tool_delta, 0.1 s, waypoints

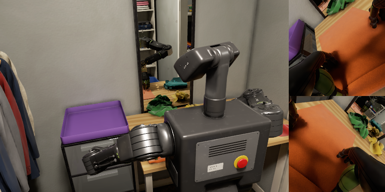R 184 763 1040, 0 100 -1, -32 1 95, 96, tips 16 -20 119, 21 100 125, 4 109 122, -13 97 122, -28 96 106. L 5 762 978, 1 100 -1, 22 -2 -97, 75, tips 16 -1 124, 21 -90 125, 4 -90 124, -13 -85 122, -27 -87 110. Base. Camera 1580, -2 40 92, 100 6 0

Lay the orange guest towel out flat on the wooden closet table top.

R500497501500500500500t499497499i501508498m501498503r500509500l500507496 L500503502500500500497t500499501i500501501m500499501r500497500l500497499 B500500500
